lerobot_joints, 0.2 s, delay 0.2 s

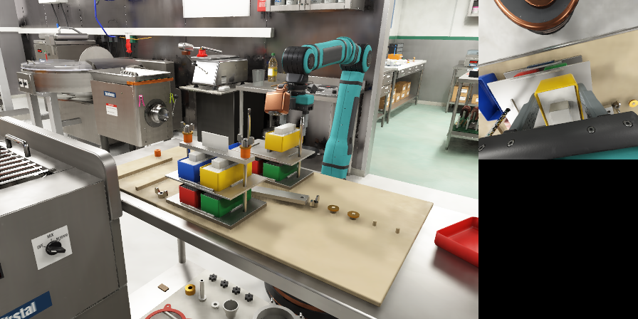R joints 16 -19 111 0 85 1, 458 -110 162, 3 -1 -100, 29 96 0, 63. Base. Camera 1561 106 465, -88 -32 -34, -35 94 1
{"j1.pos": 15.6, "j2.pos": -18.6, "j3.pos": 111.4, "j4.pos": 0.0, "j5.pos": 85.2, "j6.pos": 1.3, "grip.pos": 57, "forward.pos": 0.0, "left.pos": 0.0, "turn_left.pos": 0.0}

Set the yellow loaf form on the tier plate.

{"j1.pos": 15.6, "j2.pos": -19.3, "j3.pos": 113.7, "j4.pos": -0.2, "j5.pos": 82.8, "j6.pos": 1.3, "grip.pos": 48, "forward.pos": 0.0, "left.pos": 0.0, "turn_left.pos": 0.0}
